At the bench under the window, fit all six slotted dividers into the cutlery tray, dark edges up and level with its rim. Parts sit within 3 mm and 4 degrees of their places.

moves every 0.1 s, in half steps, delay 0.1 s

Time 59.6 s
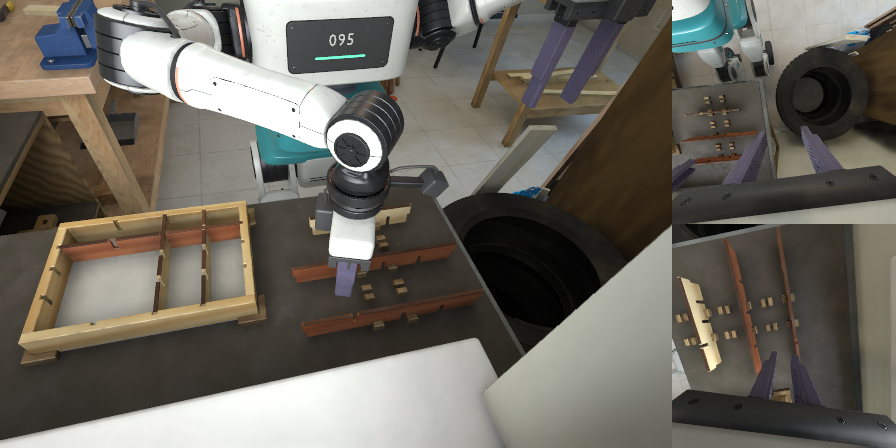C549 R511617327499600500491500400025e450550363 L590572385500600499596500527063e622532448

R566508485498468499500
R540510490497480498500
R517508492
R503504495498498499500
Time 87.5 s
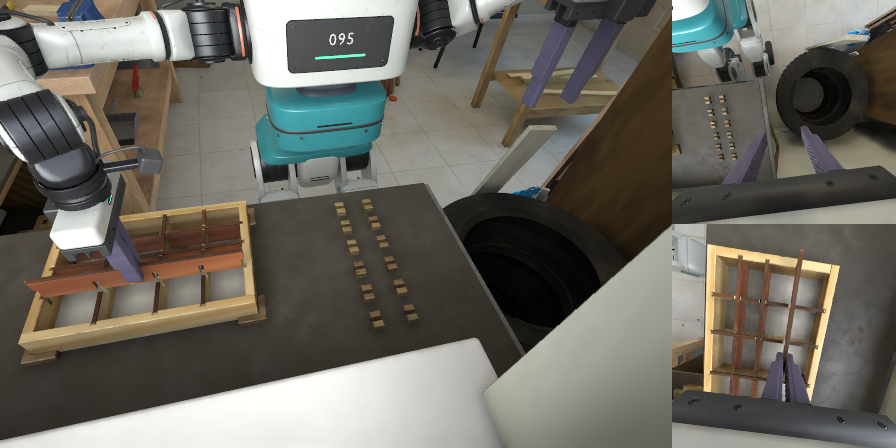C549 R430624332500600500523500403005e382564389 L590572385500600499596500527063e622532448

R500510500
R500510500
R500512500
R500510500
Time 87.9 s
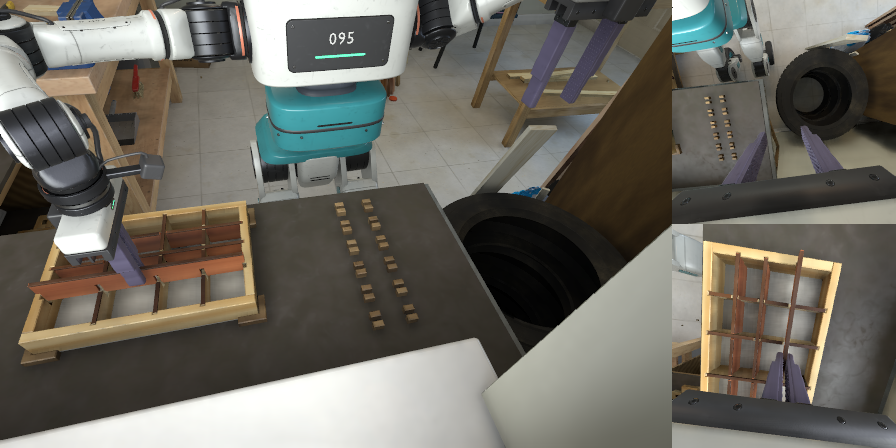C549 R430626332500600500523500403005e382564390 L590572385500600499596500527063e622531448

R500510500
R500510500
R500510500
R500510500
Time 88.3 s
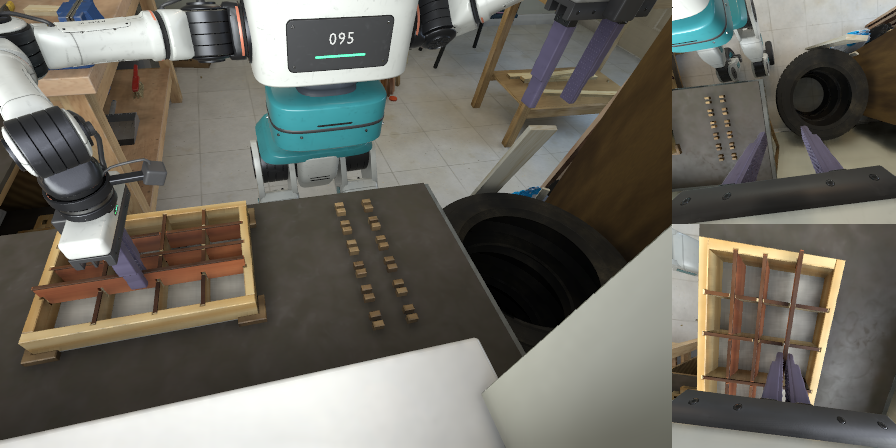C549 R430628332500600500523500403005e382564390 L590572385500600499596500527063e622532448

R500510500
R500512500
R500512500
R500512500
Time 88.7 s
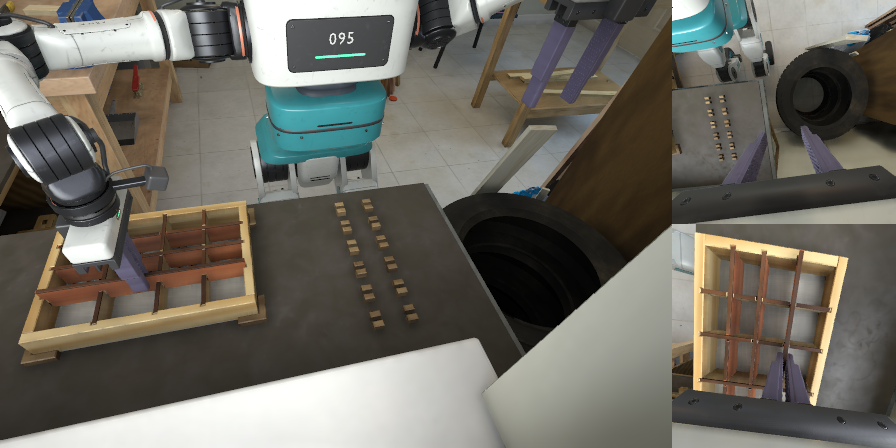C549 R430630332500600500523500403006e382565390 L590572385500600499596500527063e622531448

R500512500
R500512500
R502512501
R502514501
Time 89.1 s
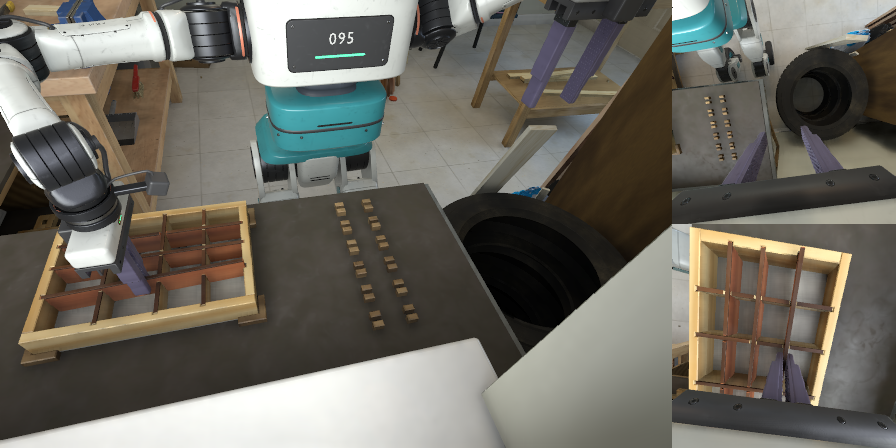C549 R430633331501600500523500403006e382566390 L590572385500600499596500527063e622531448

R500500500500500500500
hold
hold
hold
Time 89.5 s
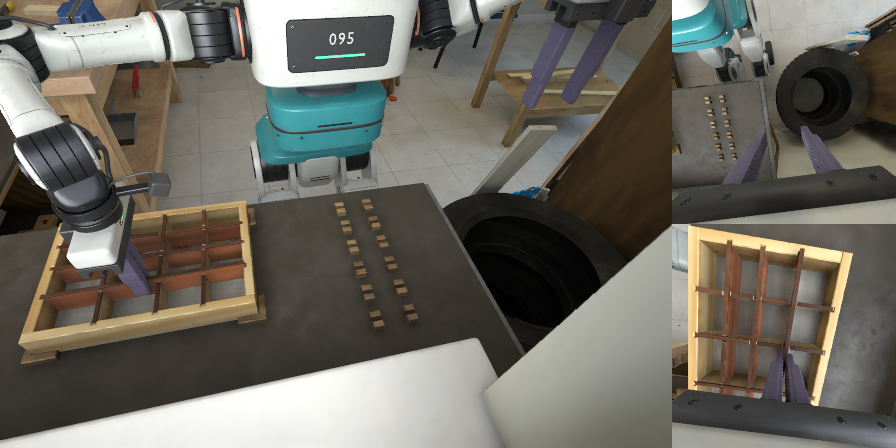C549 R430633331500600500523500403006e382566390 L590572385500600500596500527063e622532448

hold
hold
R500486500
R502472501502500501500
R502460501
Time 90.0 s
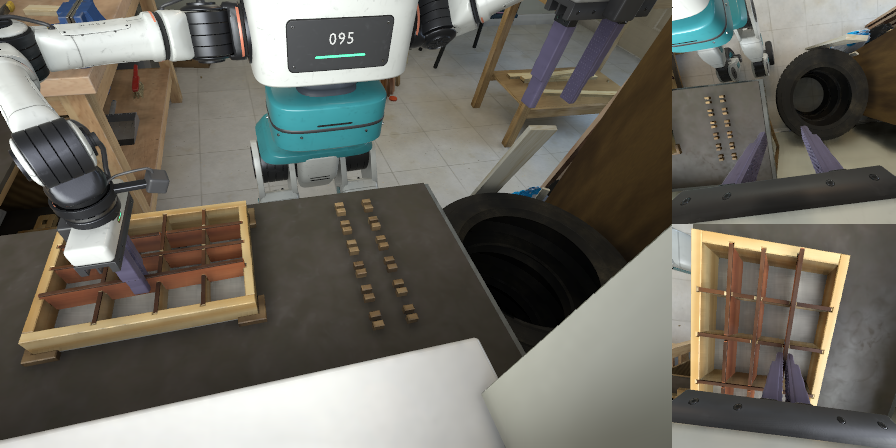C549 R430631332500600500523500403005e382566390 L590572385500600499596500527063e622532448

R500454500
R500456500
R500462500
R501472498
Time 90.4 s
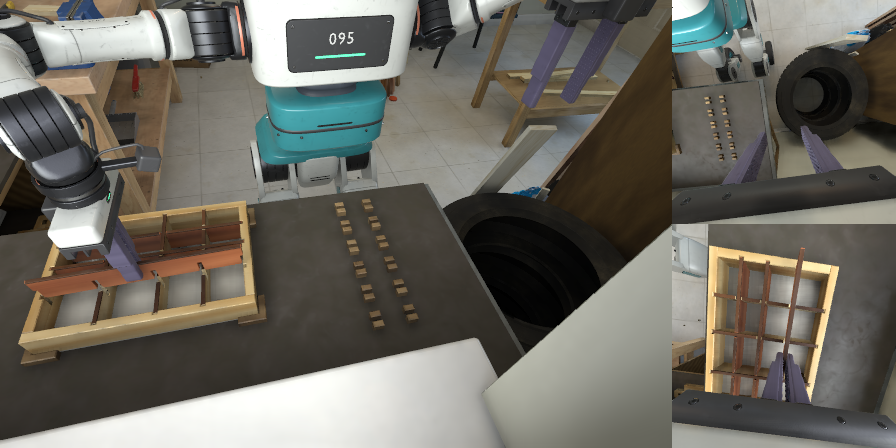C549 R430622332500600500523500403005e383563389 L590572385500600499596500527063e622531448

R500482500
hold
hold
hold
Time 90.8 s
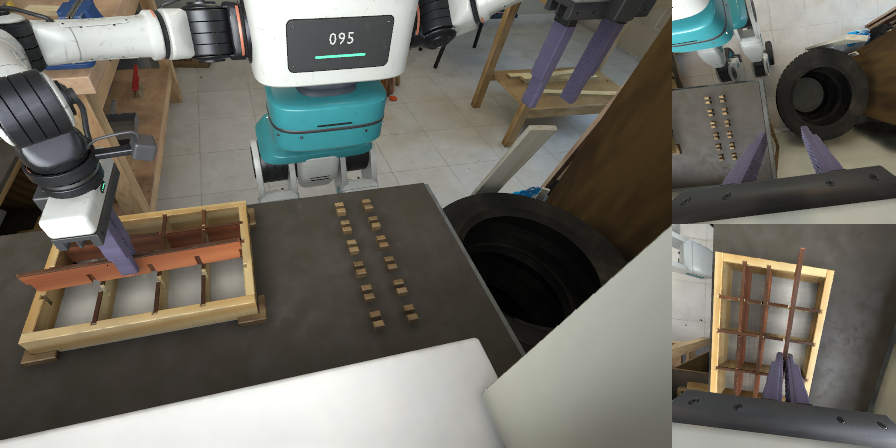C549 R430618332500600500523500403005e383562389 L590572385500600499596500527063e622531448

R500506500499500502500
R500512500
R498514499500500504500
R498514499500500504500
hold
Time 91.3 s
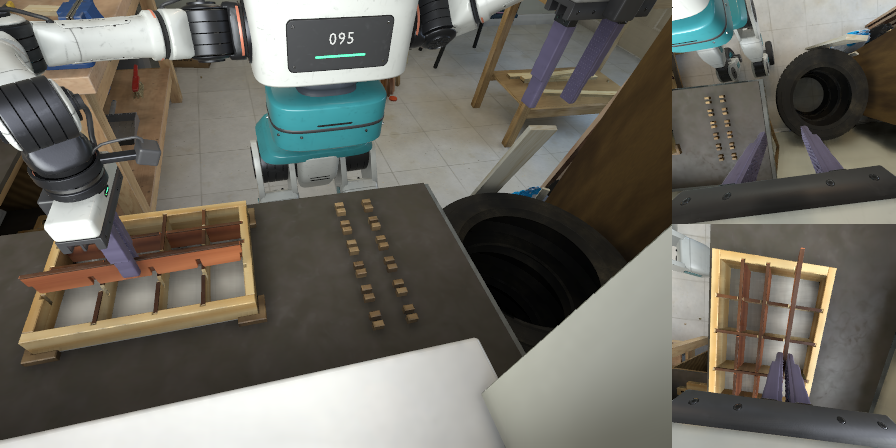C549 R430620332498600500523500403005e383563389 L590572385500600499596500527063e622531448

hold
R500500500
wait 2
R500502500
R500504500
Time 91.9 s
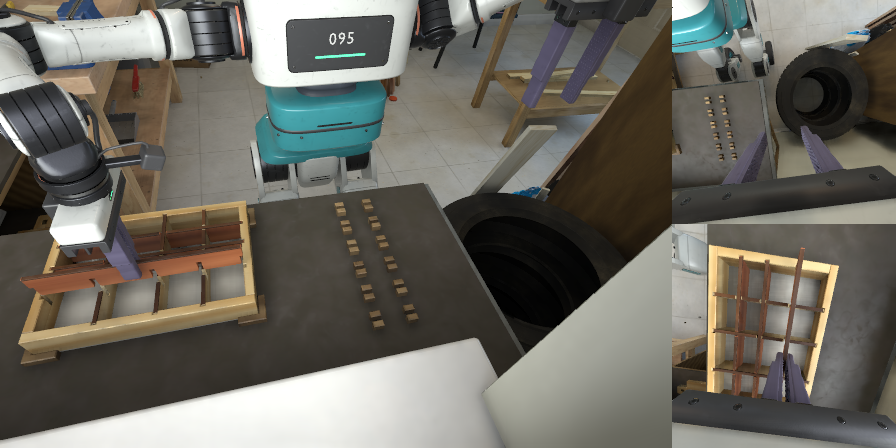C549 R430621331497600500523500403005e383563388 L590572385500600499596500527063e622531448

R497508501499500502500
R497510501
R500510500
R502510501
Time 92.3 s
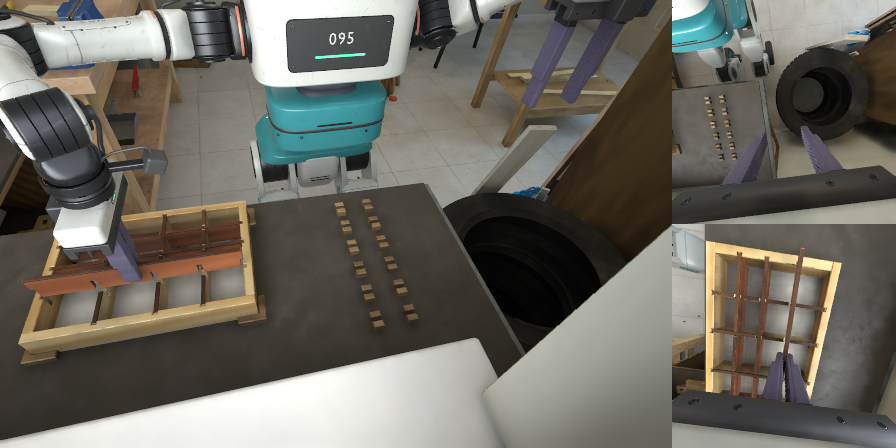C549 R430623332496600499523500403005e383563389 L590572385500600499596500527063e622532448

R500510500
R500510500
R500512500
R500512500
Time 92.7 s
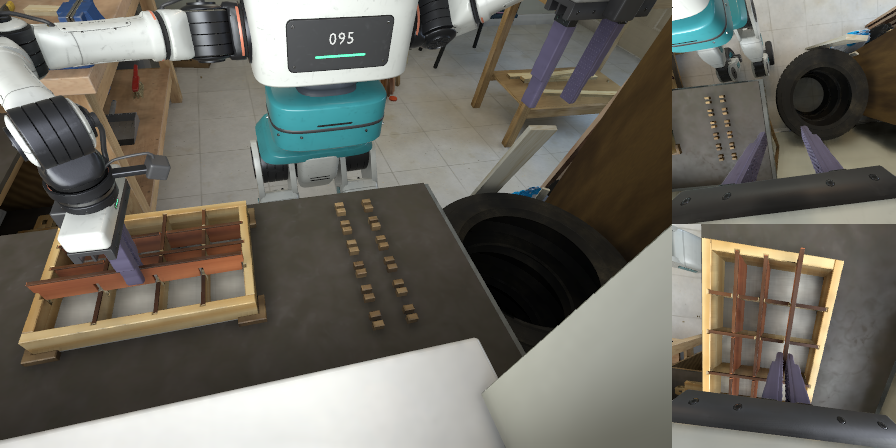C549 R430626332496600499523500403005e383564389 L590572385500600499596500527063e622532448

R500510500
R500510500
R500510500
R500510500
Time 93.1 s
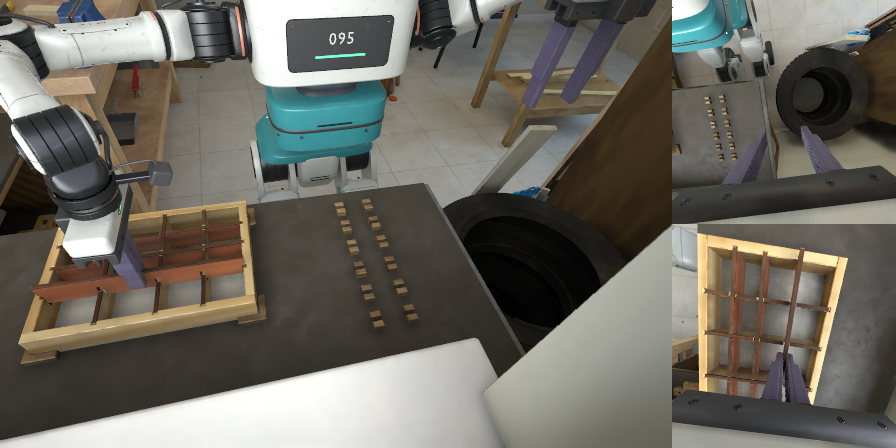C549 R430628332496600499523500403005e383565389 L590572385500600499596500527063e622531448

R500510500
R500510500
R500512500
R500512500
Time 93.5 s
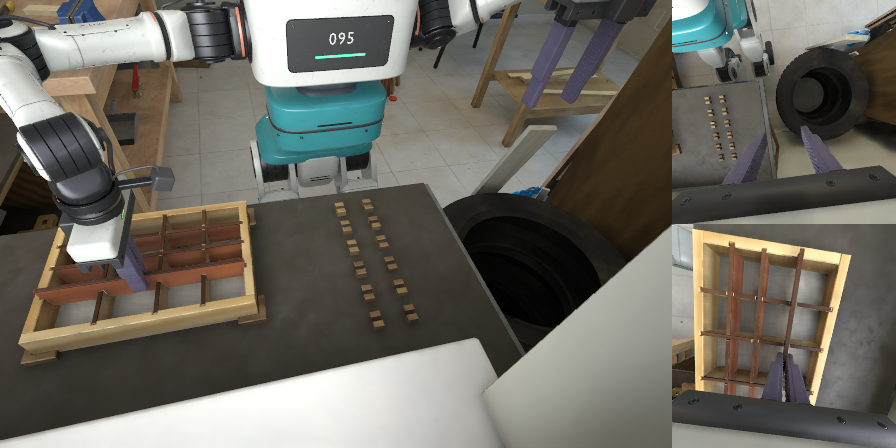C549 R430630332496600499523500403005e383565389 L590572385500600499596500527063e622532448

R500510500
R500510500
R500510500
R500510500
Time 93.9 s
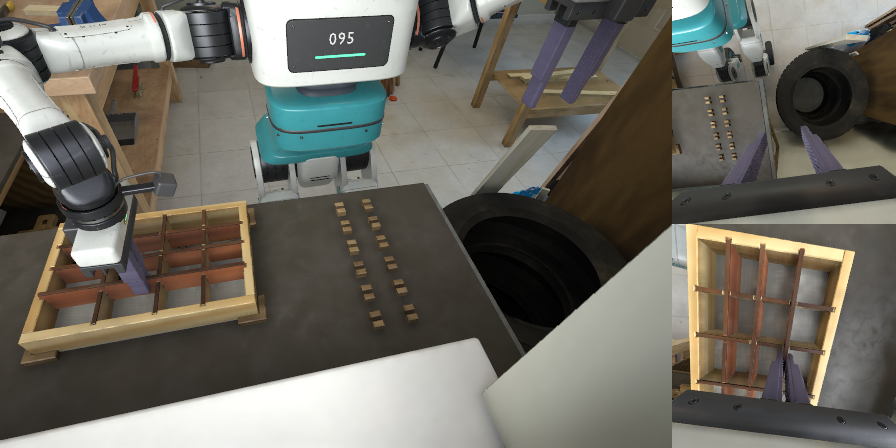C549 R430633332496600499523500403005e383566389 L590572385500600499596500527063e622531448

R500512500
R500512500
R500510500
R500512500
